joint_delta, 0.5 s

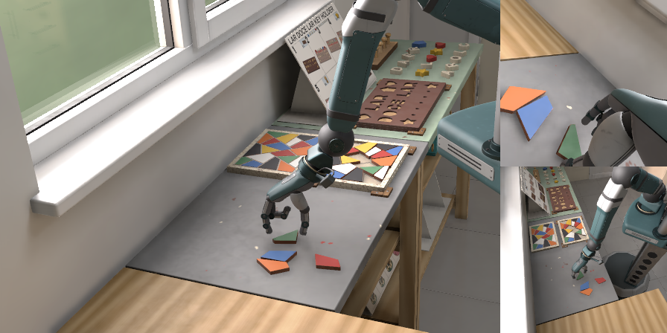R joints -65 51 115 -23 10, 261 488 29, -9 5 -99, 54 84 0, 40, tips 15 9 124, 15 84 125, 6 43 75. Torso joints 661. Base. Camera -1030 974 866, 85 -28 -44, -34 -94 -8

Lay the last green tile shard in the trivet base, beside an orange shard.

R487503485511319500t500500500i500500500m500500500 B500500500
